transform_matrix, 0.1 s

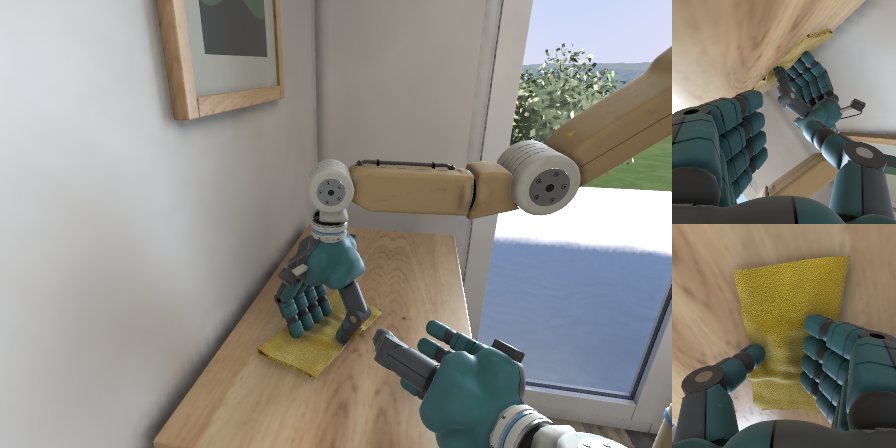R 647 -115 980, 4 -1 -100, 91 -42 4, 48, tips 0 -39 180, 43 36 183, 14 36 183, -14 36 183, -43 36 183. L 497 22 1053, 57 -79 -21, 74 39 56, 49, tips 0 39 180, 43 -36 184, 14 -36 184, -14 -36 184, -43 -36 184. Camera 506 472 1423, 19 -91 -38, -98 -20 0
right matrix: 0.423 0.906 0.036 0.647 0.906 -0.423 -0.005 -0.115 0.011 0.035 -0.999 0.980; gripper: 0.048; thumb: 0.000 -0.039 0.180; index: 0.043 0.036 0.183; middle: 0.014 0.036 0.183; ring: -0.014 0.036 0.183; little: -0.043 0.036 0.183
left matrix: 0.362 0.735 0.573 0.497 0.472 0.385 -0.793 0.022 -0.804 0.558 -0.208 1.053; gripper: 0.049; thumb: 0.000 0.039 0.180; index: 0.043 -0.036 0.184; middle: 0.014 -0.036 0.184; ring: -0.014 -0.036 0.184; little: -0.043 -0.036 0.184

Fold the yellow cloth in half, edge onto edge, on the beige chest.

right matrix: 0.423 0.905 0.032 0.646 0.906 -0.424 -0.004 -0.116 0.010 0.030 -0.999 0.977; gripper: 0.062; thumb: 0.000 -0.046 0.180; index: 0.043 0.042 0.184; middle: 0.014 0.042 0.184; ring: -0.014 0.042 0.184; little: -0.043 0.042 0.184
left matrix: 0.362 0.735 0.573 0.498 0.473 0.385 -0.793 0.022 -0.803 0.558 -0.208 1.053; gripper: 0.050; thumb: 0.000 0.040 0.180
